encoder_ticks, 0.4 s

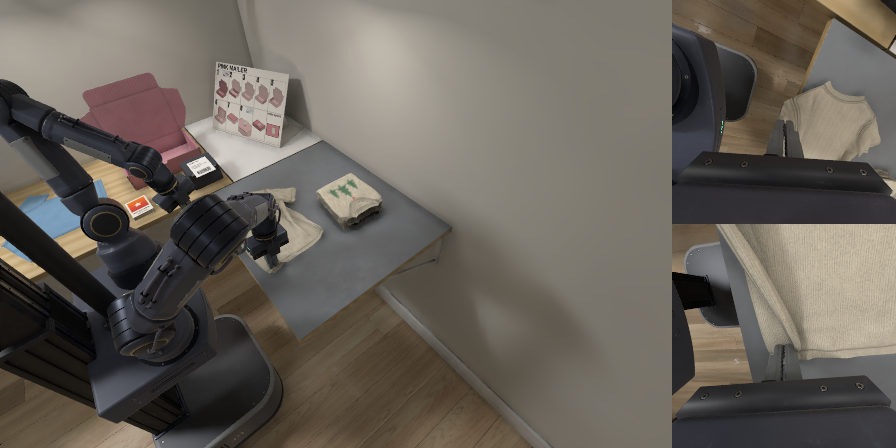R joints 10 36 32 114 -44 57 -38, 382 -123 818, -9 0 -100, 100 0 -9, 3. L joints 4 -5 31 140 -30 47 -28, 274 157 900, 21 2 -98, 94 26 21, 3. Torso joints 429. Base. Camera 225 -729 1582, 38 57 -73, 79 -61 -7
2159,2457,2412,3343,1549,2694,1615,3,2091,1988,2406,3645,1708,2581,1728,3,429,0,0,2048

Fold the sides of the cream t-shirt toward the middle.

2159,2458,2412,3343,1549,2694,1615,6,2108,2083,2369,3502,1739,2681,1549,5,429,0,0,2048
